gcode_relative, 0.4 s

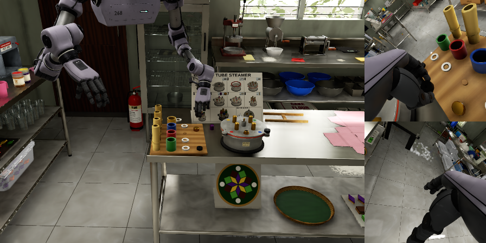R 481 -310 413, 0 0 -100, 82 57 0, 96, tips 15 -12 123, 26 105 124, 5 106 125, -16 106 122, -40 102 103. L 215 288 130, -1 0 -100, -77 64 0, 23, tips 15 -28 124, 22 -66 125, 5 -66 125, -12 -43 56, -28 -40 51. Base. Camera 1518 -524 806, -79 43 -43, 48 88 0

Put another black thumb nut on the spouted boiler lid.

T2 G91 G1 X7.5 Y22.9 Z4.2 A-0.1 B-0.1 C17.0 S8.0
